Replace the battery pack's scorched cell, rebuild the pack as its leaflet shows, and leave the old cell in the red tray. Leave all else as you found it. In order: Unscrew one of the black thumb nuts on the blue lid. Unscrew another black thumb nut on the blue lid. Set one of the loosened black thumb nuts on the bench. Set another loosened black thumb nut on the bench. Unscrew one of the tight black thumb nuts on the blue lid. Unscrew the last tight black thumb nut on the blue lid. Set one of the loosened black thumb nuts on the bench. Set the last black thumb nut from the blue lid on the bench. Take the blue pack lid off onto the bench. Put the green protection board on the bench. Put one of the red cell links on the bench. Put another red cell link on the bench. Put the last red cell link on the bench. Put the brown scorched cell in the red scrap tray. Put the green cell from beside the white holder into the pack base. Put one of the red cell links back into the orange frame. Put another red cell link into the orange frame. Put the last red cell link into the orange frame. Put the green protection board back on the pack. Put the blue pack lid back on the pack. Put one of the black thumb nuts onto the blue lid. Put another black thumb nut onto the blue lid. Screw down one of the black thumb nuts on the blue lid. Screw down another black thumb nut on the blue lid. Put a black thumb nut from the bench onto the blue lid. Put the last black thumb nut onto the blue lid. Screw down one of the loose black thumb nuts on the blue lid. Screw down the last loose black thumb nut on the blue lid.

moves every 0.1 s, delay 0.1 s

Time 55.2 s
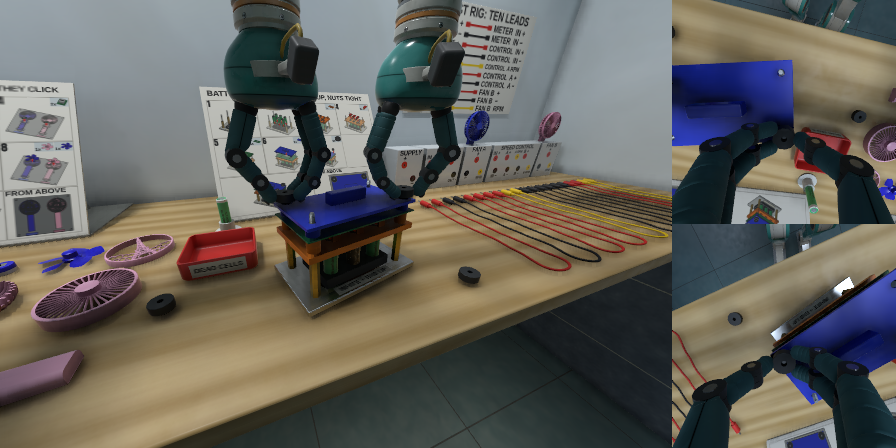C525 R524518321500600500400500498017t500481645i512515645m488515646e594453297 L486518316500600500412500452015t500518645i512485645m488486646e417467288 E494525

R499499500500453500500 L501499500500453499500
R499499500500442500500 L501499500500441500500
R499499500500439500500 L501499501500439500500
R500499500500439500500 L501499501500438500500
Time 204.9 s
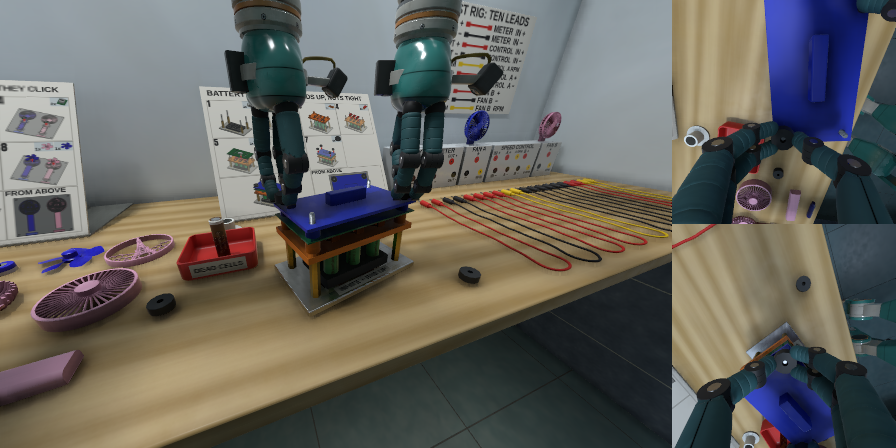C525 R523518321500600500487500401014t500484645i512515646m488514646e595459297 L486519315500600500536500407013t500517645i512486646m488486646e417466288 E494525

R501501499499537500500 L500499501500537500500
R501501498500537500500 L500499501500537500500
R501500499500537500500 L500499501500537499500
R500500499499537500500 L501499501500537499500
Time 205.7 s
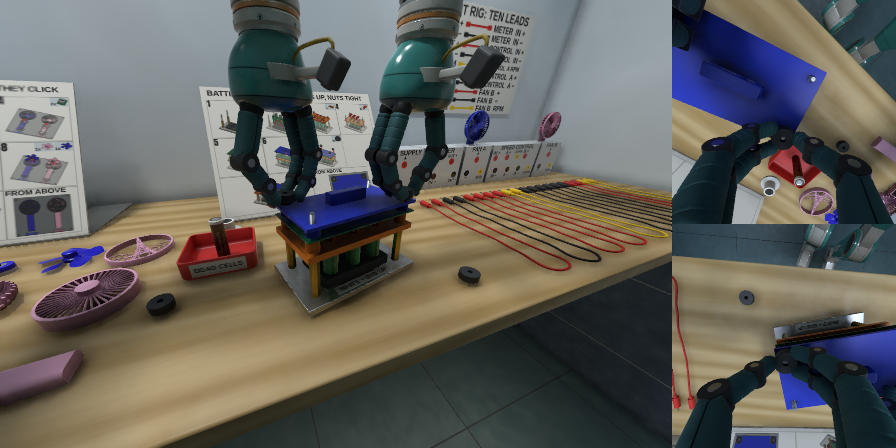C525 R524519321500600500406500466014t500484645i512515646m488515646e595457297 L486519315500600500434500425014t500517645i512485646m488487646e416466288 E494525

R500500499500518500500 L501499501500518500500
R500500500500499500500 L500500500500499500500
hold
hold
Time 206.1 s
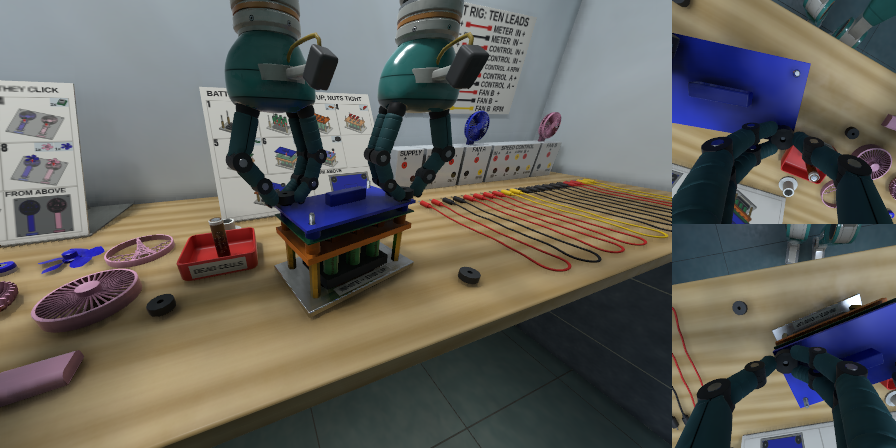C525 R524519321500600500404500473014t500484645i512515646m488515646e595457297 L486519315499600500428500430014t500517645i512485646m488486646e417466288 E494525

hold
hold
R499500500500516500500
R498500501500528500500t500512495i500492497m500491497
R498500501500521500500t500504498i500497499m500497499
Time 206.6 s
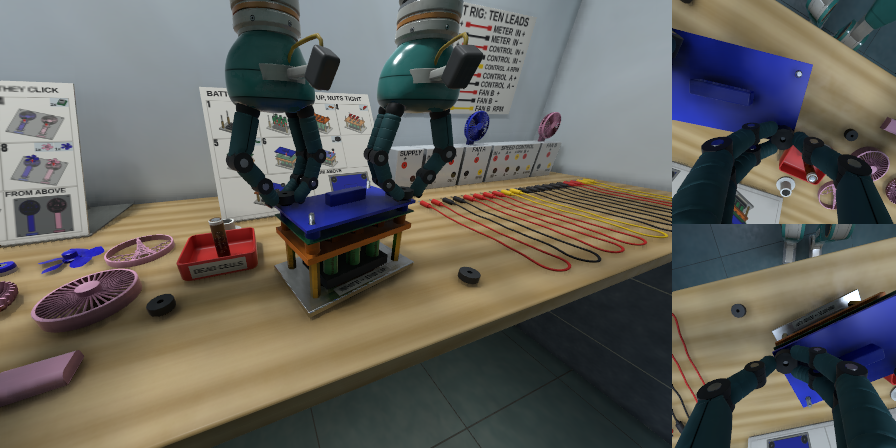C525 R524519321500600500400500493014t500483645i512515646m488515646e595457297 L485519315499600500428500430014t500517645i512485646m488486646e416466288 E494525

R498500501500509500500t500499500i500501500m500501500
Rt500499500i500503500m500502500
Rt500498500i500505500m500504500
R500500501t500498499i500505500m500504500
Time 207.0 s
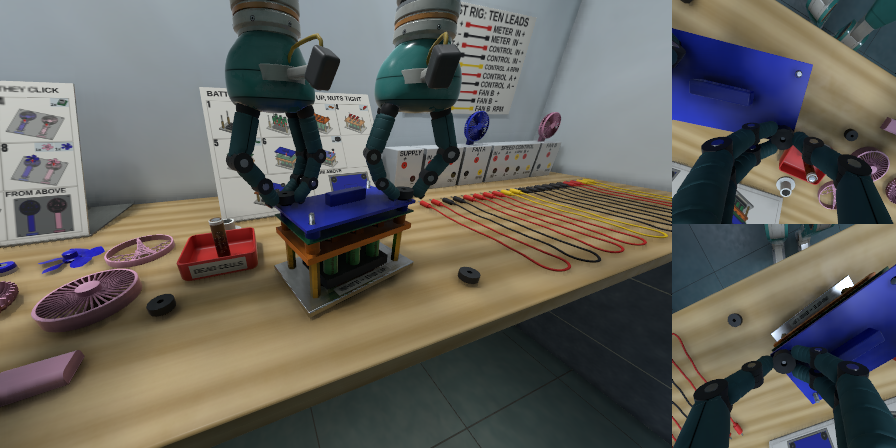C525 R523519321500600500400500501020t500480646i512517646m488517646e594457297 L486519315500600500428500430014t500517645i512485646m488486646e417466288 E494525

hold
Ri500501500m500502500
R500500500500496500500
R500499500500476500500
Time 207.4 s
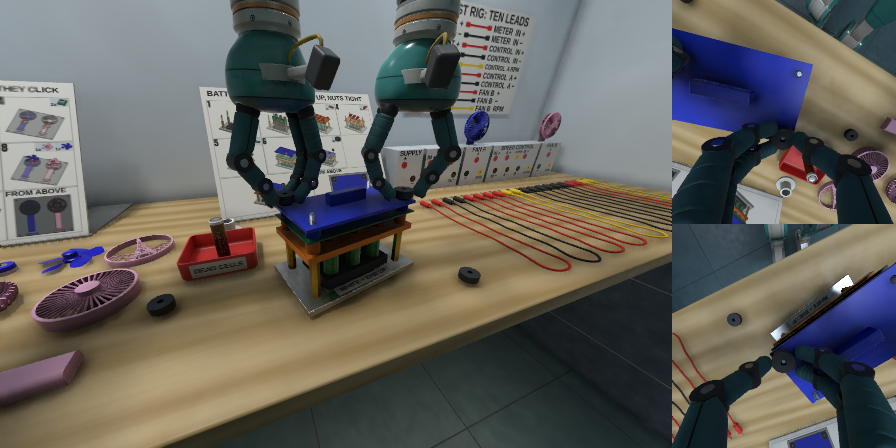C525 R523519321500600500400500499025t500478645i512520646m488520646e594457297 L486519315500600500428500430014t500517645i512485646m488486646e417466288 E494525

R500499500500454500500t500499500i500501500m500501500
R500500500500443500500t500499501i500501501
R500500501500441500500m500502501e499499500
R500500501500441500500i500501501
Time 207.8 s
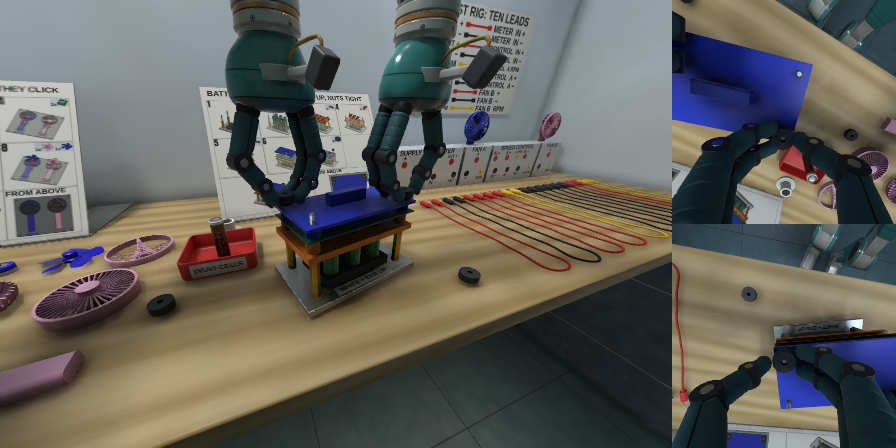C525 R523519321500600500429500429026t500477645i512521646m488521646e594458297 L486519315499600500428500430014t500517645i512485646m488486646e417466288 E494525

R500499500500442500500m500501500
R501501499500441500500
R500500499500440500500t500504500i500496500m500495500
R500500500500440500500t500505500i500495500
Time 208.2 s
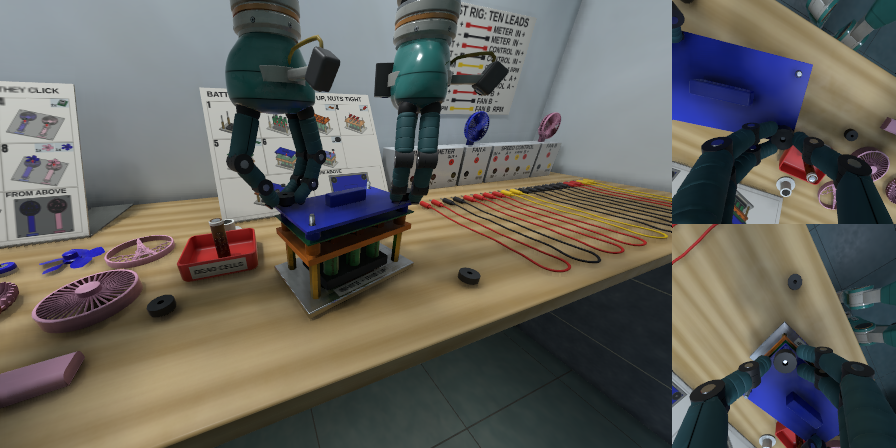C525 R524519321500600500508500400026t500478646i512521647m488521647e594459297 L486519315499600500428500430014t500517645i512485646m488486646e417466288 E494525

R500501500500445500500t500505500i500495500m500495500
R500501500500466500500i500498500m500498500
R500500499500487500500t500504498i500497499m500497499
Rt500509496i500494497m500494497
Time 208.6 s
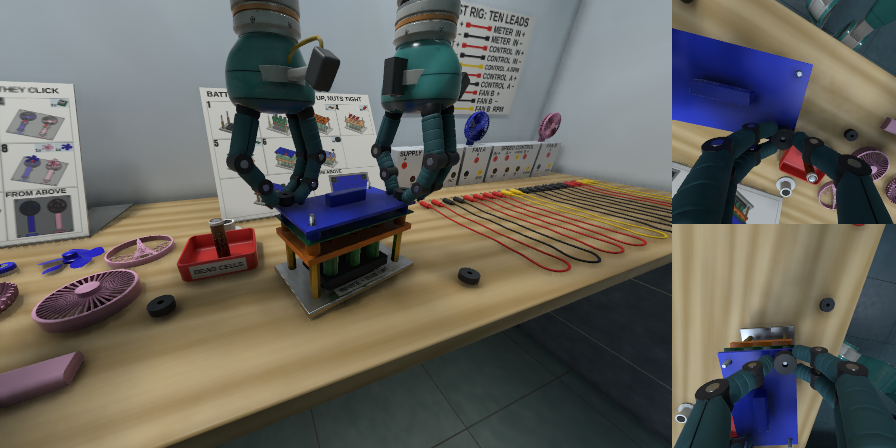C525 R524519321500600500557500418019t500481646i512517647m488517647e594460297 L486519315499600500428500430014t500517645i512485646m488486646e417466288 E494525

Rt500512495i500492497m500492497
R500500500
Rt500512496m500493498
R500500499500503500500t500514494i500492497m500491497
R500500499500515500500t500517493i500490496m500489496e499496500
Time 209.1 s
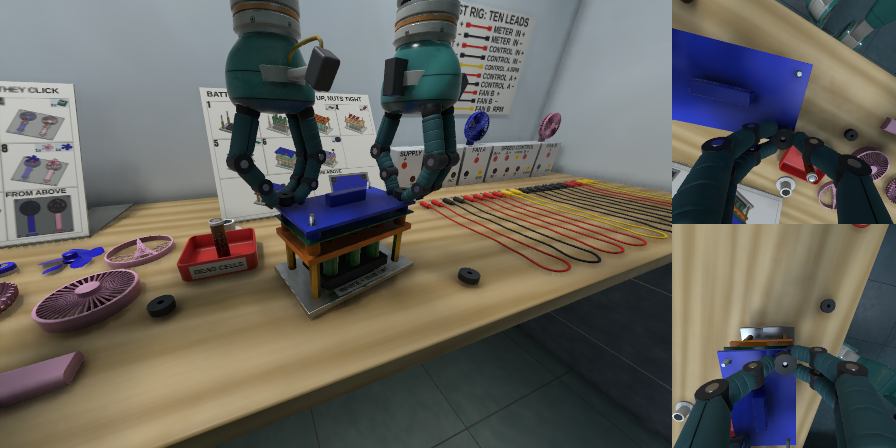C525 R524519321500600500556500417017t500482645i512516646m488516646e594460297 L486519315499600500428500430014t500517645i512485646m488486646e417466288 E494525

R499500499500528500500i500489496m500488496
R499499499500534500500i500490497
R499499499500535500500i500491497
R499499499500536500500
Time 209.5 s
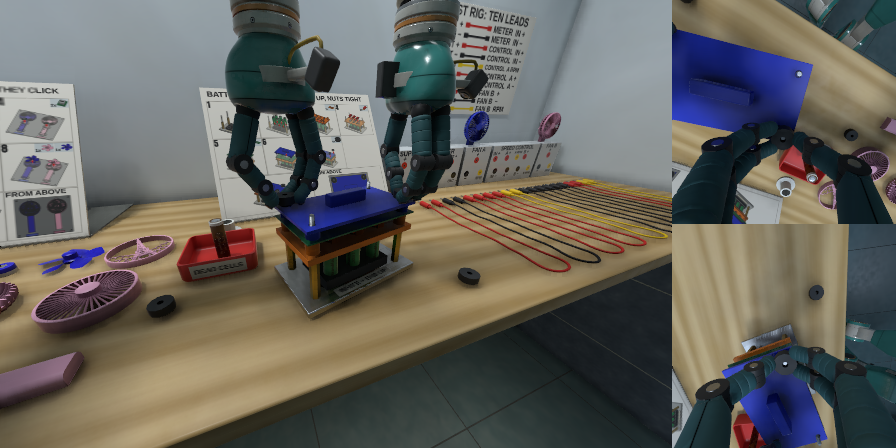C525 R524519321500600500515500401014t500483645i512513645m488516646e594459297 L485519315499600500428499430014t500517645i512485646m488486646e416466288 E494525

R500500500500499500500
R499500500500483500500i500494498m500487495
hold
hold
